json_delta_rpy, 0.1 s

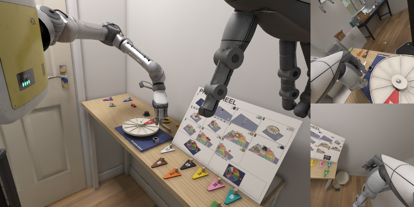R 515 -333 438, 0 0 -100, 100 0 0, 104, tips 9 -10 133, 25 112 135, 7 113 135, -11 113 131. L 526 290 90, 4 -8 -100, -1 100 -8, 16, tips 16 -35 134, 26 -67 135, 7 -67 136, -11 -43 71. Base. Camera 359 -524 519, 17 91 -38, 99 -16 5

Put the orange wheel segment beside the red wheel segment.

{"left": {"position": {"x": 3.4, "y": -26.0, "z": -2.2}, "rotation": {"roll": 0.0, "pitch": 0.3, "yaw": -0.3}}}
